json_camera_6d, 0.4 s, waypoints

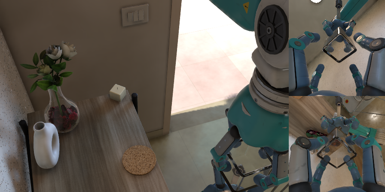R 141 85 414, 0 68 73, 33 69 -64, 47, tips 0 -30 123, 30 0 123, 0 31 123, -31 0 123. L 145 129 454, 0 -69 -73, -32 -69 65, 83, tips 0 48 123, 48 0 123, 0 -48 124, -48 0 123. Camera 774, 0 -69 -73
{"right": {"position": [0.141, 0.085, 0.414], "rotation": [0.944, -0.241, 0.226, 0.330, 0.689, -0.645], "gripper": 0.047, "thumb": [0.000, -0.030, 0.123], "index": [0.030, 0.000, 0.123], "middle": [0.000, 0.031, 0.123], "ring": [-0.031, 0.000, 0.123]}, "left": {"position": [0.145, 0.129, 0.454], "rotation": [0.948, -0.232, 0.219, -0.319, -0.689, 0.651], "gripper": 0.083, "thumb": [0.000, 0.048, 0.123], "index": [0.048, 0.000, 0.123], "middle": [0.000, -0.048, 0.124], "ring": [-0.048, 0.000, 0.123]}}

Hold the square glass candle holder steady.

{"right": {"position": [0.144, 0.102, 0.429], "rotation": [0.944, -0.243, 0.225, 0.331, 0.686, -0.648], "gripper": 0.033, "thumb": [0.000, -0.017, 0.117], "index": [0.011, 0.000, 0.115], "middle": [0.000, 0.011, 0.115], "ring": [-0.011, 0.000, 0.115]}, "left": {"position": [0.144, 0.129, 0.455], "rotation": [0.948, -0.232, 0.218, -0.319, -0.688, 0.652], "gripper": 0.053, "thumb": [0.000, 0.032, 0.123], "index": [0.032, 0.000, 0.123], "middle": [0.000, -0.033, 0.124], "ring": [-0.032, 0.000, 0.123]}}
